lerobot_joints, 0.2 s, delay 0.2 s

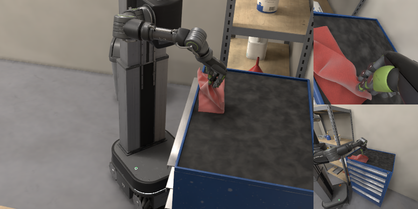R joints 117 41 71 76 -51 -70 -41, 542 -74 1063, -4 -10 -99, 34 94 -11, 0, tips 16 43 113, 26 55 111, 7 58 115, -11 51 111, -28 53 98. Torso joints 773. Camera 1634 -1031 1976, -68 44 -58, 53 85 2
{"j1.pos": 116.9, "j2.pos": 40.9, "j3.pos": 70.7, "j4.pos": 75.7, "j5.pos": -50.7, "j6.pos": -70.0, "j7.pos": -40.9, "grip.pos": 0, "thumb_x.pos": 15.9, "thumb_y.pos": 43.1, "thumb_z.pos": 113.3, "index_x.pos": 25.5, "index_y.pos": 55.0, "index_z.pos": 110.8, "middle_x.pos": 6.9, "middle_y.pos": 57.7, "middle_z.pos": 114.5, "ring_x.pos": -11.3, "ring_y.pos": 50.8, "ring_z.pos": 110.8, "little_x.pos": -28.3, "little_y.pos": 53.0, "little_z.pos": 98.1, "t1.pos": 773.0}

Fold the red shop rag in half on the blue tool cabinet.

{"j1.pos": 123.0, "j2.pos": 49.8, "j3.pos": 62.8, "j4.pos": 87.0, "j5.pos": -58.5, "j6.pos": -65.4, "j7.pos": -24.3, "grip.pos": 0, "thumb_x.pos": 17.7, "thumb_y.pos": 57.0, "thumb_z.pos": 108.9, "index_x.pos": 24.2, "index_y.pos": 49.5, "index_z.pos": 108.7, "middle_x.pos": 6.5, "middle_y.pos": 53.2, "middle_z.pos": 112.6, "ring_x.pos": -11.3, "ring_y.pos": 50.3, "ring_z.pos": 110.7, "little_x.pos": -28.2, "little_y.pos": 52.8, "little_z.pos": 98.4, "t1.pos": 773.0}
